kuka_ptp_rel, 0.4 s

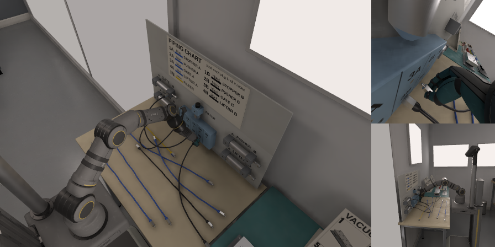R joints -20 50 -10 70 -38 58 127, 626 17 68, 29 2 -96, 5 -100 0, 7, tips 13 30 104, 19 50 105, 6 50 105. Torso joints 567. Base. Camera 106 -515 1058, 43 49 -75, 76 -65 1

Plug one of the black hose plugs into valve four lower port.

PTP_REL {A1 0.43, A2 0.68, A3 0.07, A4 -1.12, A5 0.16, A6 0.14, A7 -0.52}
GRIP(0.0)
SET_thumb({thumb_x -0.4, thumb_y -13.3, thumb_z 11.2})
SET_index({index_x 0.8, index_y 9.6, index_z 6.1})
SET_middle({middle_x -1.0, middle_y 6.1, middle_z 3.6})
